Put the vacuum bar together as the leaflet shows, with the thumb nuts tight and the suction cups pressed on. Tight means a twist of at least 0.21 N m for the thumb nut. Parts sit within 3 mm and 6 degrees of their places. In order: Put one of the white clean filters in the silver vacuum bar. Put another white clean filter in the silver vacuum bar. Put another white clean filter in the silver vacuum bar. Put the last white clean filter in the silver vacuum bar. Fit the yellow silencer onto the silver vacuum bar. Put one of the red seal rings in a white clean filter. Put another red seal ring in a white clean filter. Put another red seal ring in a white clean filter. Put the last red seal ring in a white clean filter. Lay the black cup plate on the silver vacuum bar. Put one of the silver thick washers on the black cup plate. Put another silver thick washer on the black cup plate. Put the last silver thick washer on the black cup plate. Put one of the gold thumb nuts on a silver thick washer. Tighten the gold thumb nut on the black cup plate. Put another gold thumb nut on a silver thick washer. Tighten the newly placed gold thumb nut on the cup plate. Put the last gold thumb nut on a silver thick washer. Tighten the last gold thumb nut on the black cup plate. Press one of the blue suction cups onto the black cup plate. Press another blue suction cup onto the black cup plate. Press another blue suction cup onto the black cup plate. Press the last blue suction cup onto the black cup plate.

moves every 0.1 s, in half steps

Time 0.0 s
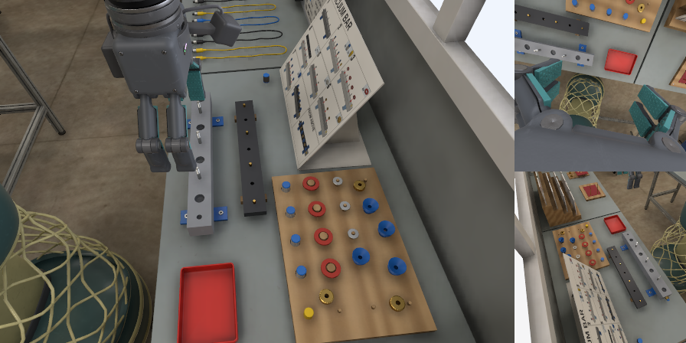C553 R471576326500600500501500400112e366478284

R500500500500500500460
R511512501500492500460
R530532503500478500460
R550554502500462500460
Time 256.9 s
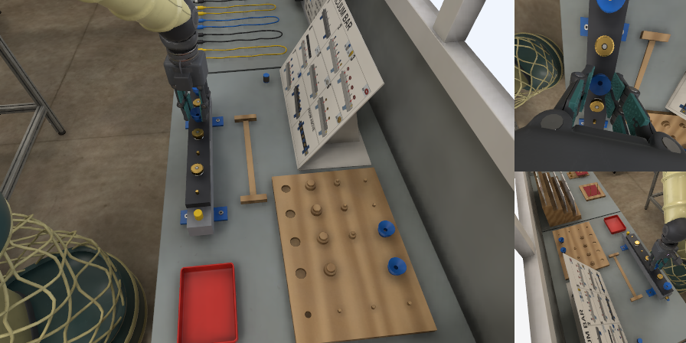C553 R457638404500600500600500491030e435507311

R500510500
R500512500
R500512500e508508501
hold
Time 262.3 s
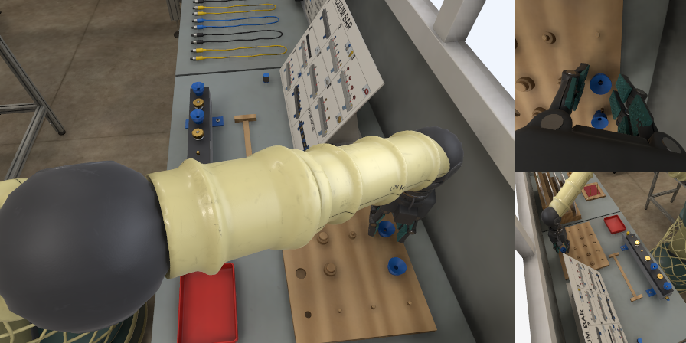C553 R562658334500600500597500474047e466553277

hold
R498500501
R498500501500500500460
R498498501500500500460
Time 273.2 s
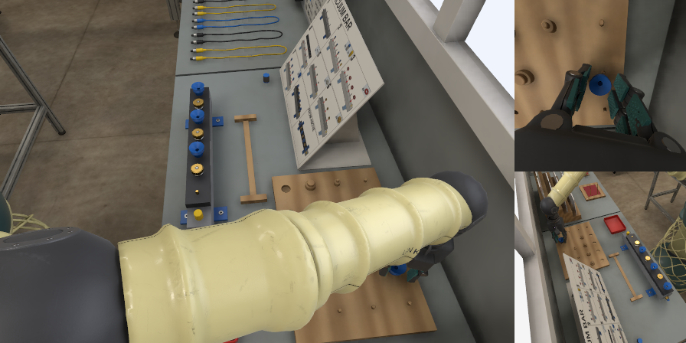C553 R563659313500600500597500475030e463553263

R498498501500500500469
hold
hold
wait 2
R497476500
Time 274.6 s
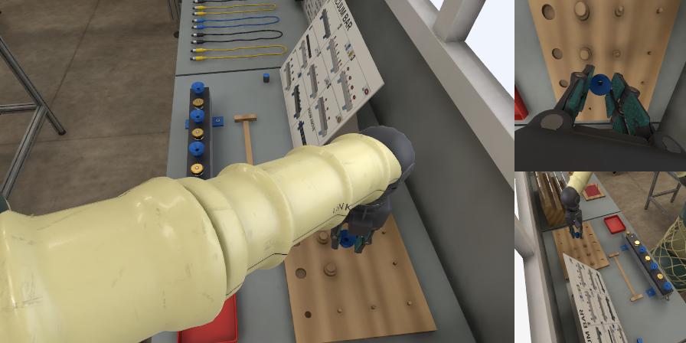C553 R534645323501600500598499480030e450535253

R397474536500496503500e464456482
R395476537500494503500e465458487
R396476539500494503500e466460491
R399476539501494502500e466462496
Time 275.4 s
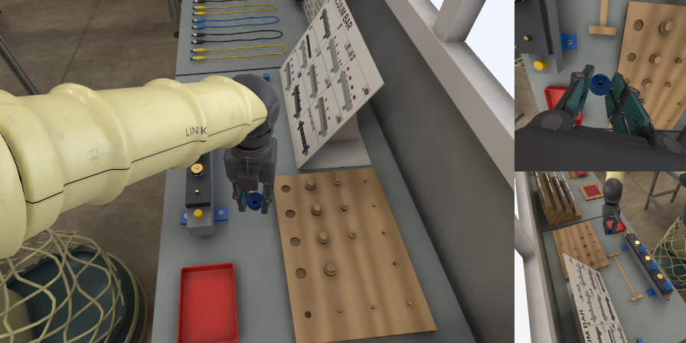C553 R490634339501600500599499487030e434517250

R396482539498494501500
R395492540501496502500
R400502537501496502500
R425518527e495486524
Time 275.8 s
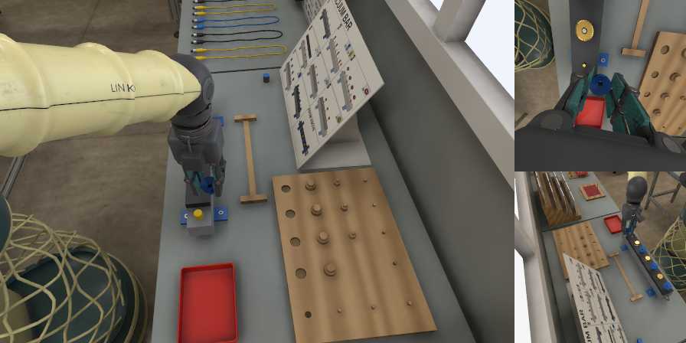C553 R467632347501600500600499491030e428508254

R455530520
R480524510
hold
hold
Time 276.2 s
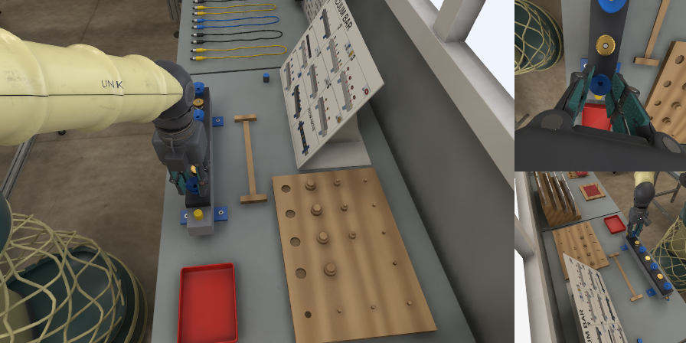C553 R461637349500600500600500491030e429508258

hold
hold
hold
hold
R500500500
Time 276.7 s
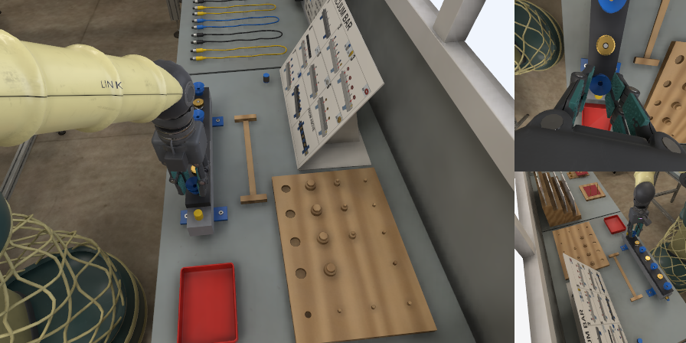C553 R461637349500600500600500491030e429508257

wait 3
R498502501
hold
R500504500
R500508500
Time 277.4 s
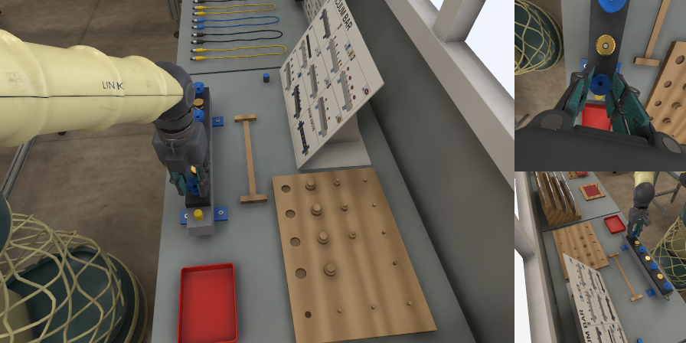C553 R461637349500600500600500491030e429508258

R500510500
R501510502
R500510500
R500510500
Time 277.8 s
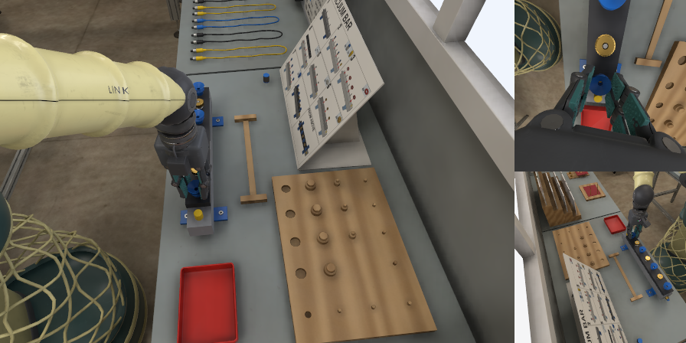C553 R462640349500600500600500491030e431509259

R500510500
hold
hold
R499504498
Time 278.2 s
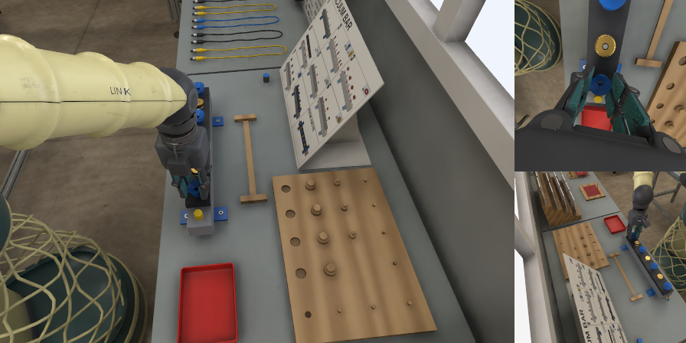C553 R462640349500600500600500491030e431509259

R499498498
hold
hold
R498498501500500500500
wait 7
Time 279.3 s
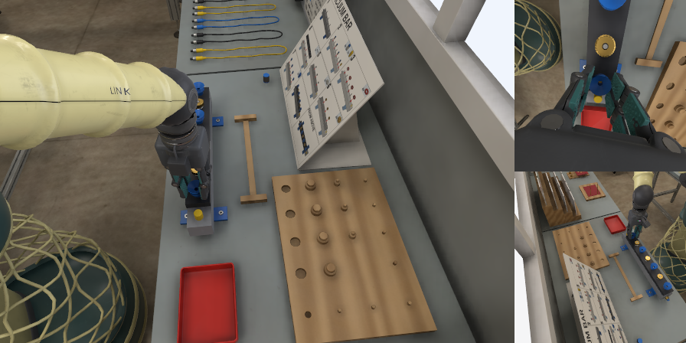C553 R462640349500600500600500491030e431509259

R498500501500500500516
hold
hold
hold
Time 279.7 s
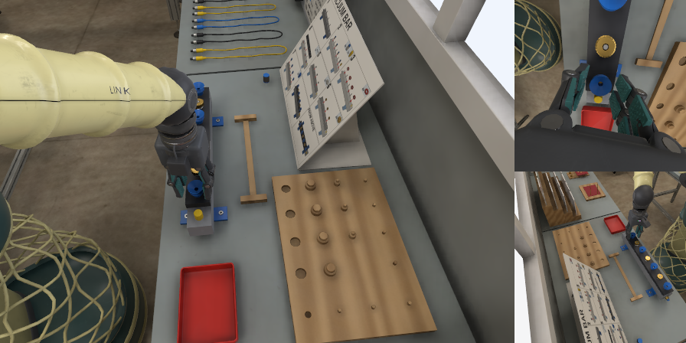C553 R461640349500600500600500491046e431509259

hold
R500498500
hold
hold
R500496500
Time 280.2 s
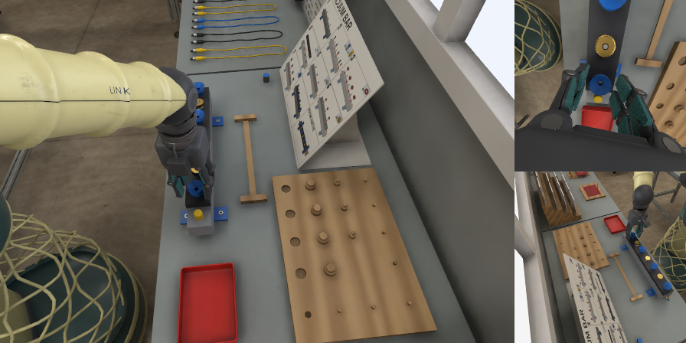C553 R461640349500600500600500491046e431509259

R500470500
R499440498499498498521
R489414496e460482460
R477404490500500500500e453484448
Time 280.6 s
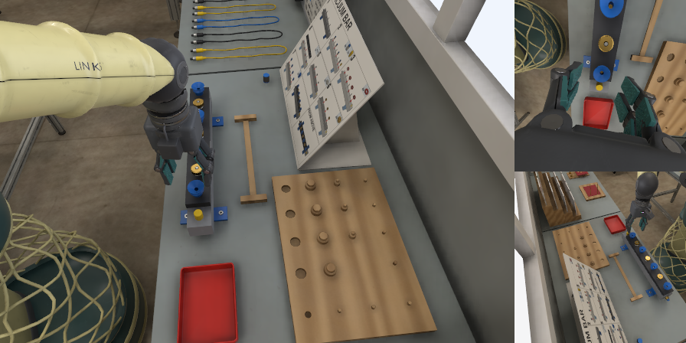C553 R460625349501600500600499492068e425506254

R464408482e444482447
R453418478e441482449
R454432482e458498449
R465450487e495526444
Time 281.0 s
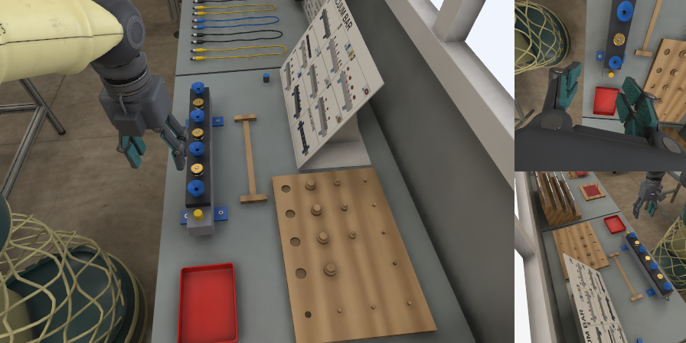C553 R451608345501600501600499492067e413503241

R483476491e512530460
Re509514486
R497500502
hold
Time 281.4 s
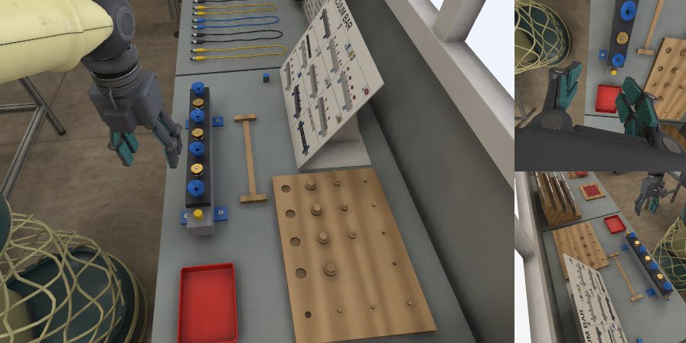C553 R449606344500600500600500492067e415507236

hold
hold
hold
R500500500
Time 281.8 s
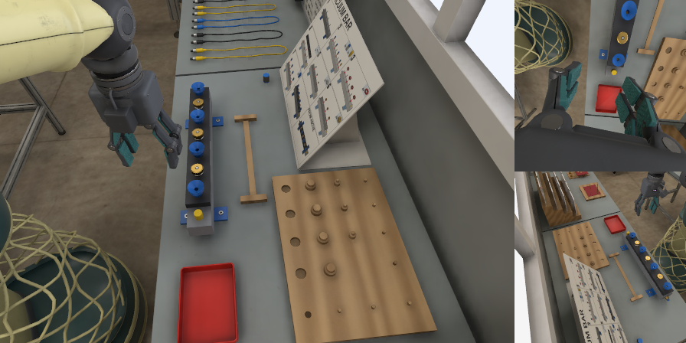C553 R450606344500600500600500492067e415507236

hold
hold
hold
hold
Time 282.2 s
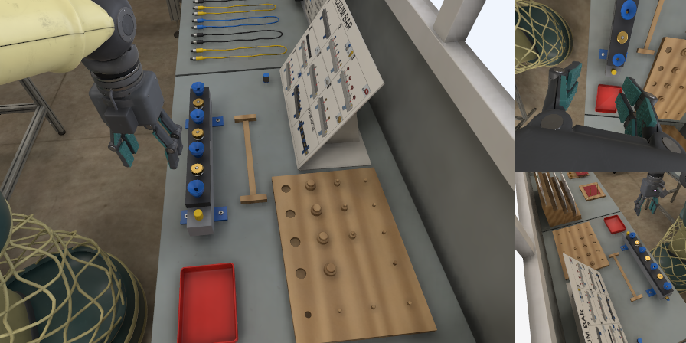C553 R450607343500600500600500492067e415507236

hold
hold
hold
hold
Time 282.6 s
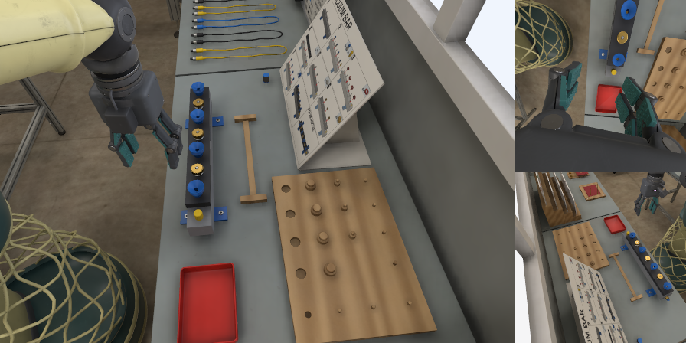C553 R450607343500600500600500492067e415507236

done
